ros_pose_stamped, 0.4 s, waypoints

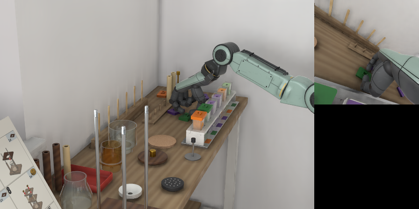R 494 316 13, 0 0 -100, 77 64 0, 8, tips 22 37 129, 24 76 131, 8 52 90, -13 49 79. Base. Camera -1054 955 681, 88 -30 -35, -32 -95 1
pose: {position: {x: 0.4942, y: 0.3162, z: 0.0128}, orientation: {x: -0.423, y: -0.906, z: -0.002, w: 0.000}}
gripper: {position: 0.0077}
thumb: {thumb_x: 0.0224, thumb_y: 0.0372, thumb_z: 0.1288}
index: {index_x: 0.0239, index_y: 0.0755, index_z: 0.1308}
middle: {middle_x: 0.0082, middle_y: 0.0525, middle_z: 0.0896}
ring: {ring_x: -0.0132, ring_y: 0.0485, ring_z: 0.0792}
base: {forward: 0.0000, left: 0.0000, turn_left: 0.000}

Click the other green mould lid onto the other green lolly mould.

pose: {position: {x: 0.4937, y: 0.3155, z: 0.0039}, orientation: {x: -0.423, y: -0.906, z: -0.002, w: 0.000}}
gripper: {position: 0.0081}
thumb: {thumb_x: 0.0225, thumb_y: 0.0369, thumb_z: 0.1287}
middle: {middle_x: 0.0082, middle_y: 0.0525, middle_z: 0.0897}
ring: {ring_x: -0.0132, ring_y: 0.0488, ring_z: 0.0786}
base: {forward: 0.0001, left: 0.0000, turn_left: 0.000}
